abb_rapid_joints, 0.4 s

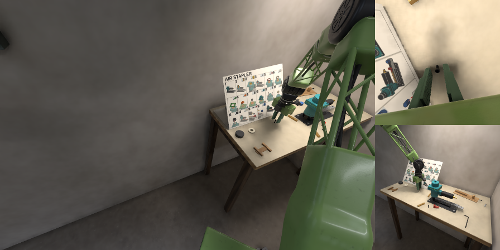R joints -1 45 100 0 36 -135, 880 21 17, -1 0 -100, -69 -72 0, 26. Torso joints 588. Base. Head 23 45. Camera 15 227 692, 65 28 -71, 40 -92 0
MoveAbsJ [-1.5,44.6,100.0,0.1,35.6,-134.6], vmax, fine, tool0;
g_MoveTo 25.7;
Set_torso [588.5];
Set_base [0.0,0.0,0.0];
Set_head [23.3,44.9];

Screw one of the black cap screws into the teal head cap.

MoveAbsJ [-1.5,44.8,100.1,0.1,35.3,-134.6], vmax, fine, tool0;
g_MoveTo 0.0;
Set_base [-0.1,0.0,0.0];
